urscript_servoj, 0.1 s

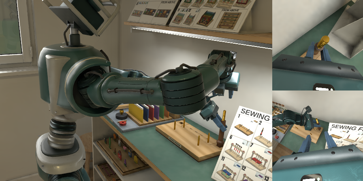R joints 122 68 -113 110 104 -48 -1, 520 -236 327, 54 46 -71, 65 -76 1, 47. L joints 69 -4 -72 50 58 -47 5, 644 -135 123, 47 -50 -72, -73 -69 0, 21. Torso joints 452. Base. Camera -128 -950 615, 37 88 -30, 92 -38 2
servoj([2.1363, 1.1868, -1.9660, 1.9199, 1.8156, -0.8434, -0.0201]) # right
rq_move(147) # right
servoj([1.2016, -0.0681, -1.2590, 0.8665, 1.0188, -0.8121, 0.0825]) # left
rq_move(206) # left
set_torso([0.452])
set_base([0.000, 0.000, 0.0000])

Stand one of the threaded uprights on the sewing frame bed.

servoj([1.1826, -0.0745, -1.2621, 0.8491, 1.0114, -0.7909, 0.0730]) # left
rq_move(255) # left
set_base([0.000, 0.000, 0.0001])
